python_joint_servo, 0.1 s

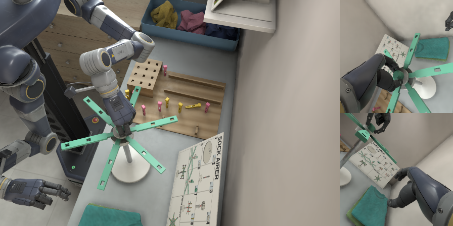R joints 105 18 -10 109 85 -108 -64, 255 -476 1048, 59 -2 -81, 79 21 57, 70, tips 15 4 125, 24 89 126, 6 89 125, -10 40 66, -21 39 60. L joints -24 77 -54 82 39 -98 44, 387 -226 1127, 0 0 -100, -76 65 0, 23, tips 16 -26 124, 23 -65 125, 6 -65 125, -10 -43 56, -22 -42 51. Torso joints 626. Base. Camera 623 -575 1893, -10 50 -86, 97 25 3
right.servo_j([1.838, 0.321, -0.178, 1.904, 1.488, -1.887, -1.123])
right.gripper.move(0.070)
right.move_thumb(0.015, 0.004, 0.125)
right.move_index(0.024, 0.089, 0.126)
right.move_middle(0.006, 0.089, 0.125)
right.move_ring(-0.010, 0.040, 0.066)
right.move_little(-0.021, 0.039, 0.060)
left.servo_j([-0.421, 1.338, -0.934, 1.426, 0.678, -1.703, 0.761])
left.gripper.move(0.023)
left.move_thumb(0.016, -0.026, 0.124)
left.move_index(0.023, -0.065, 0.125)
left.move_middle(0.006, -0.065, 0.125)
left.move_ring(-0.010, -0.043, 0.056)
left.move_little(-0.022, -0.042, 0.051)
torso.move(0.626)
base.move(0.000, 0.000, 0.000)

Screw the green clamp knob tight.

right.gripper.move(0.071)
right.move_ring(-0.010, 0.041, 0.066)
left.servo_j([-0.403, 1.329, -0.927, 1.441, 0.699, -1.674, 0.703])
left.gripper.move(0.008)
left.move_thumb(0.017, -0.059, 0.111)
left.move_index(0.021, -0.049, 0.119)
left.move_middle(0.006, -0.050, 0.119)
left.move_little(-0.021, -0.042, 0.051)
